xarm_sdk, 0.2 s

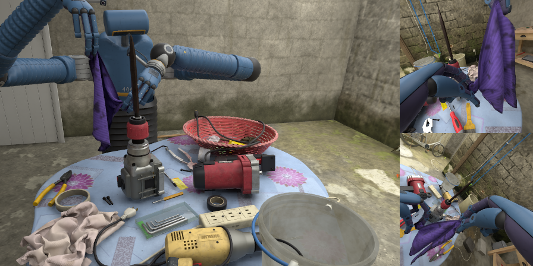R 865 -135 1095, 20 6 -98, 94 25 21, 0, tips 14 33 144, 23 45 143, 6 45 143, -9 36 58. L 856 -43 925, 17 -58 -80, -98 1 -21, 33, tips 15 -17 145, 24 -65 142, 6 -66 142, -9 -31 68. Camera 1753 -85 1203, -88 28 -38, 28 96 4
right.set_servo_cartesian([864.5, -134.7, 1095.1, 167.9, -0.1, 105.0])
right.set_gripper_position(0)
right.move_thumb(14.4, 33.1, 143.9)
right.move_index(23.2, 45.5, 143.0)
right.move_middle(5.7, 45.0, 142.7)
right.move_ring(-8.8, 36.3, 58.0)
left.set_servo_cartesian([856.2, -42.9, 925.4, -165.2, -34.4, -98.9])
left.set_gripper_position(241)
left.move_thumb(14.7, -17.2, 144.5)
left.move_index(23.6, -64.8, 142.3)
left.move_middle(6.0, -65.5, 141.9)
left.move_ring(-8.7, -31.2, 67.9)

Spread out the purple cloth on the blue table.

right.set_servo_cartesian([864.9, -134.6, 1094.6, 168.3, -0.2, 105.0])
right.set_gripper_position(3)
right.move_thumb(16.4, 55.2, 141.3)
right.move_index(20.5, 34.9, 138.2)
right.move_middle(5.4, 34.8, 137.0)
right.move_ring(-8.8, 36.4, 58.0)
left.set_servo_cartesian([856.2, -41.7, 924.7, -165.2, -34.3, -98.9])
left.set_gripper_position(252)
left.move_thumb(14.7, -15.8, 143.7)
left.move_index(23.1, -67.2, 142.5)
left.move_middle(6.0, -67.0, 141.7)
left.move_ring(-8.7, -31.0, 69.9)
